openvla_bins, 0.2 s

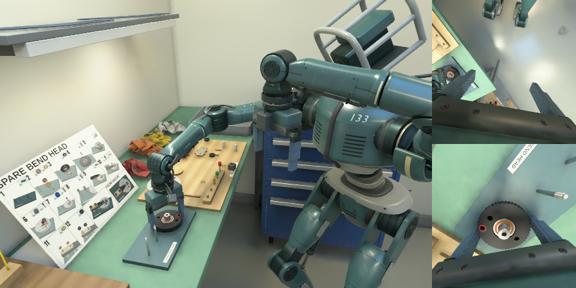R -157 247 975, 4 90 42, -76 30 -57, 95. L 139 26 713, 4 90 43, 52 35 -78, 110. Base. Camera 662, -4 -90 -43

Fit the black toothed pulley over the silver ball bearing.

128 129 128 128 128 128 246 128 128 128 128 128 128 255 128 128 128
